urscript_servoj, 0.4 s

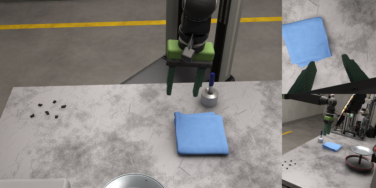R joints -44 303 -6 -90 0, 657 555 135, 7 -7 -100, 69 -72 10, 60. Torso joints 740. Camera 1201 975 756, -50 -54 -68, -71 71 -4
servoj([-0.7707, 0.303, -0.0963, -1.5733, 0.0051])
rq_move(117)
set_torso([0.740])

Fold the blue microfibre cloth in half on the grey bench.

servoj([-0.7717, 0.303, -0.0988, -1.5735, 0.0060])
set_torso([0.692])
